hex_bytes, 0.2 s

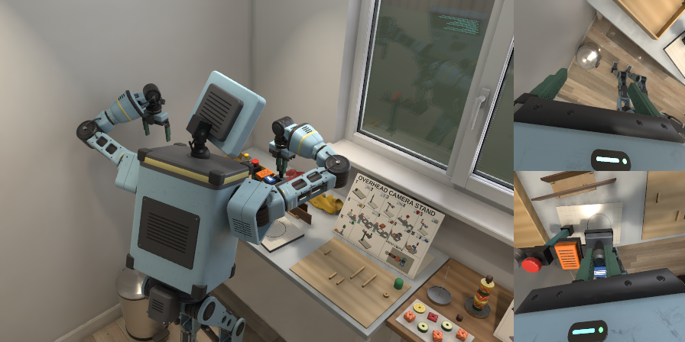R 105 1032 1576, -1 100 -1, 70 0 -71, 19. L -456 964 1759, -1 100 1, 88 1 -47, 110. Base. Camera 1370, 0 55 83, 100 0 0

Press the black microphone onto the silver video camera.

801806804800800800B5D800800800800800800000800800800
